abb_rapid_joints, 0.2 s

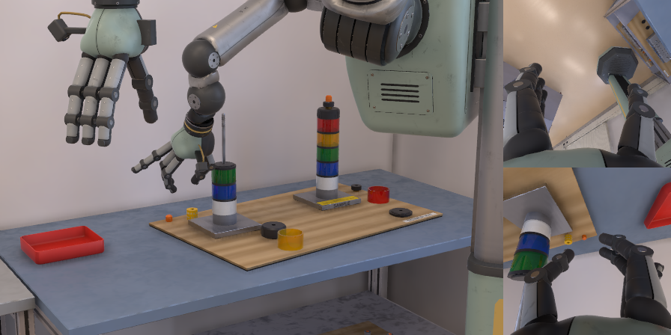R joints 96 23 -119 97 -74 -28 120, 604 -207 143, 42 -31 -85, 68 73 7, 38, tips 0 -29 145, 23 26 147, 0 27 146, -23 102 129. L joints 14 130 -6 127 -72 37 -144, 338 447 405, 0 0 -100, 0 -100 0, 126, tips 0 76 145, 23 -74 147, 0 -74 147, -23 -74 147. Torso joints 795. Base. Camera -246 1357 608, 39 -89 -24, -92 -40 0
T_ROB_R: MoveAbsJ [95.8,23.1,-119.4,97.2,-74.1,-27.5,120.4], vmax, fine, tool0;
T_ROB_R: g_MoveTo 38.3;
T_ROB_R: Set_thumb [0.0,-29.5,145.0];
T_ROB_R: Set_index [23.0,26.2,146.6];
T_ROB_R: Set_middle [0.0,26.5,146.4];
T_ROB_R: Set_ring [-23.0,102.5,129.3];
T_ROB_L: MoveAbsJ [14.1,129.9,-5.6,127.4,-72.3,36.6,-143.8], vmax, fine, tool0;
T_ROB_L: g_MoveTo 126.1;
T_ROB_L: Set_thumb [0.0,75.7,144.9];
T_ROB_L: Set_index [23.0,-74.1,146.5];
T_ROB_L: Set_middle [0.0,-74.1,146.5];
T_ROB_L: Set_ring [-23.0,-74.1,146.5];
Set_torso [795.4];
Set_base [0.0,0.0,0.0];

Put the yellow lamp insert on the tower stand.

T_ROB_R: MoveAbsJ [92.3,19.2,-118.8,85.0,-74.6,-24.9,122.2], vmax, fine, tool0;
T_ROB_R: g_MoveTo 36.9;
T_ROB_R: Set_thumb [0.0,-28.6,145.1];
T_ROB_R: Set_index [23.0,26.2,146.8];
T_ROB_R: Set_middle [0.0,26.2,146.5];
T_ROB_R: Set_ring [-23.0,102.7,128.2];
T_ROB_L: MoveAbsJ [14.2,129.9,-5.7,127.4,-72.3,36.6,-143.8], vmax, fine, tool0;
